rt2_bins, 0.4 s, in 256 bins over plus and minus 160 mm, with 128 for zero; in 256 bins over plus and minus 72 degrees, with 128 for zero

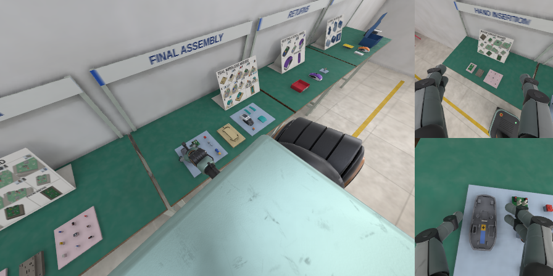R 492 -225 52, 64 -8 -76, 4 -99 13, 75, tips 0 -47 145, 12 46 147, -12 46 147. L 305 378 700, 63 37 -68, 39 -91 -13, 126, tips 0 75 145, 12 -74 147, -12 -74 147. Base. Head -42 56. Camera 104 -47 814, 42 -38 -83, -67 -74 0

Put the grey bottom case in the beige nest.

0 128 127 109 128 128 128 101 128 128 128 128 128 128 128 128 128 128 128 128 128 128 128 0 128 128 128 128 128 128 128 128 128 128 128 128 128 128
